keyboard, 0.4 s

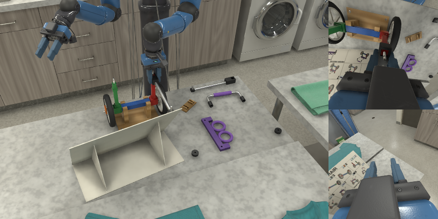R -433 650 992, -30 43 -85, -94 0 33, 40. L -41 838 1096, 1 100 0, 94 -1 33, 27. Base. Camera 1062, 0 68 73, 100 0 0

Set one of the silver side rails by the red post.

L> f3 x13
